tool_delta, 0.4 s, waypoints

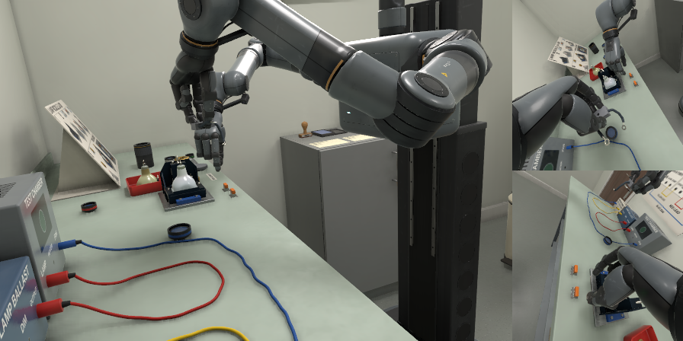R -128 242 999, -1 100 0, -18 0 -98, 20, tips 17 22 124, 26 74 125, 6 44 75, -13 40 67. L -112 94 748, 0 100 0, 57 0 -82, 15, tips 17 -31 123, 25 -62 125, 6 -62 124, -14 -43 56. Base. Camera 322, -3 26 96, 99 10 0

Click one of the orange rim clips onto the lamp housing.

R509494534500501469493t500507498i499489498m500500498r500499498 L500500500500500498487t503481494i500511496m500507497r500500500 B500500500
